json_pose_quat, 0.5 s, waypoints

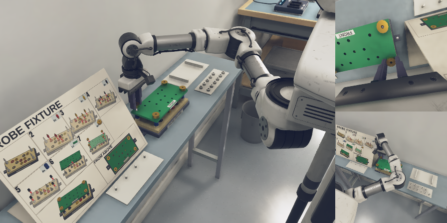R 737 -35 100, 0 0 -100, 0 100 0, 23. Base. Camera 209 619 710, 41 -68 -61, -86 -51 -1
{"arm": {"position": [0.737, -0.035, 0.100], "rotation": [0.000, 0.001, 1.000, 0.001], "gripper": 0.023}, "base": [0.000, 0.000, 0.000]}

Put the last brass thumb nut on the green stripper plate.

{"arm": {"position": [0.736, -0.035, 0.097], "gripper": 0.000}}
